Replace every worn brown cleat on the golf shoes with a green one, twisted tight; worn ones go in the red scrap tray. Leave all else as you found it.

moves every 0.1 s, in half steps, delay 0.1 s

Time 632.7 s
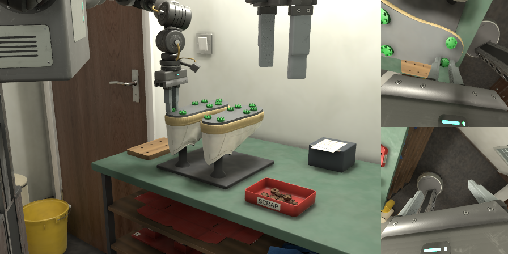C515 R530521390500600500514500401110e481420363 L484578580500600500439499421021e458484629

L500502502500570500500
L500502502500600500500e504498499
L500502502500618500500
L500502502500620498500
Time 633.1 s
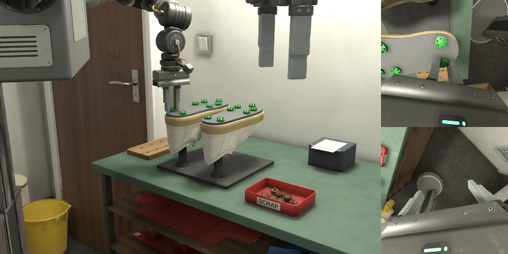C515 R530521390500600500514500401110e481420363 L484578580499600500412499453021e458484629

L500502502500620498500e502500500
L500502502500620500500
L500502502500620500500
L501502502500620498500e502500500
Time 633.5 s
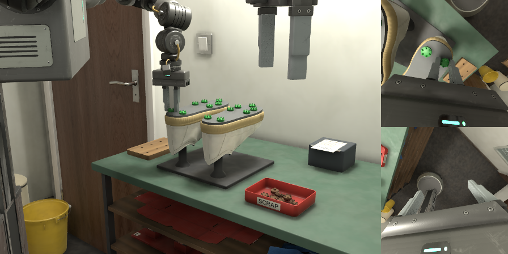C515 R530521390500600500514500401110e481420363 L484578580500600500410499543021e458483628

L501502502500620500500
L501500502500620500500
L501500502500620500500
L502500500500620500500e502498500
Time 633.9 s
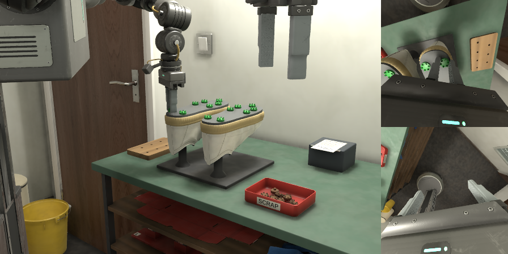C515 R530521390500600500514500401110e481420363 L484578580500600500471500596021e458484628

L502500500500620500500
L502500500498614500500
L502500500498588500500e496496501
L502500500500564500500
